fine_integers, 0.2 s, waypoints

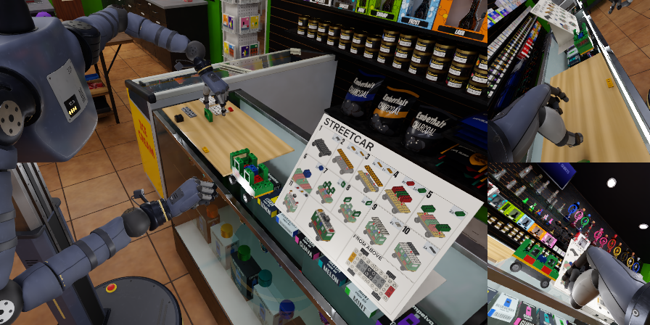R 451 -48 73, 78 37 -50, 45 21 87, 0, tips 21 43 81, 18 44 123, 6 43 74, -10 40 66, -22 39 60. L 433 408 109, -1 0 -100, -74 67 0, 49, tips 15 -3 124, 15 -90 125, 6 -44 74, -10 -40 66, -22 -39 60. Base. Camera 511 -748 674, 2 82 -58, 100 -3 0
45105,-4810,7332,12532,19712,11416,0,2083,4324,8051,1798,4398,12312,573,4320,7447,-1015,4005,6592,-2236,3905,5984,43252,40766,10863,12779,-28651,-40,4930,1487,-261,12417,1529,-9027,12528,608,-4354,7420,-993,-4019,6591,-2150,-3934,5957,0,0,0

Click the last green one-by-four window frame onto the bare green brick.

45089,-4831,7345,12535,19710,11416,0,2113,4466,7988,1783,4515,12324,572,4321,7439,-1023,4014,6562,-2231,3907,5976,42024,44393,10147,10369,-29609,-36,4942,1496,-232,12416,1531,-9025,12527,610,-4355,7431,-996,-4025,6563,-2087,-3933,5890,8,0,-3
